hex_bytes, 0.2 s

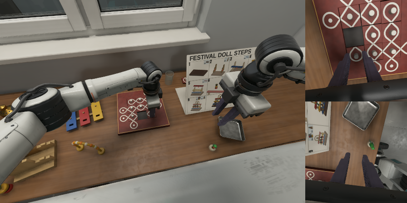R 245 405 216, 0 100 -1, 19 -1 -98, 32. L -6 544 325, 0 100 0, -19 0 98, 32. Base. Head -11 54. Camera 583, 0 81 58, 100 0 0

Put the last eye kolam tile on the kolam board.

800800800800800800BFA7EA8127267FF7BB804C7A800800800800800
